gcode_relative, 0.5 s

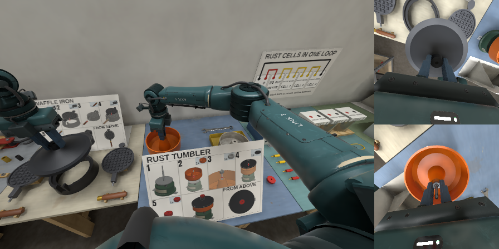R 552 -34 179, 0 -1 -100, 92 -40 0, 16. L 497 306 289, 1 0 -100, -1 -100 0, 27. Base. Head -16 41. Camera 110 -23 617, 73 -21 -66, -27 -96 0

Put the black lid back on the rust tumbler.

T1 G91 G1 X-0.7 Y0.3 Z-0.2 A0.6 B0.2 C-57.9 S0.2
T2 G91 G1 X0.0 Y0.0 Z0.0 A0.0 B0.0 C0.0 S1.4
